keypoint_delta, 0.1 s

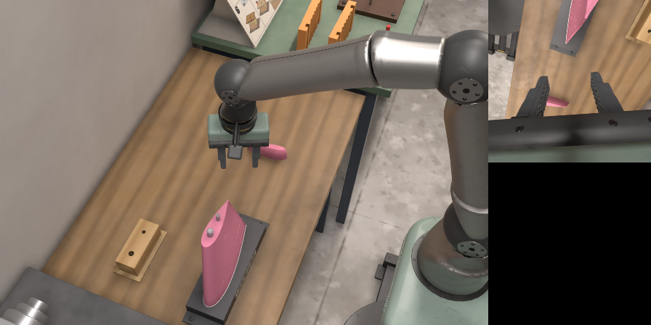R -24 919 665, -1 100 0, -100 -1 -4, 52. Base. Camera 1985, -1 81 58, 100 2 0

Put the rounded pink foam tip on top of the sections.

R509511528500499508502499489
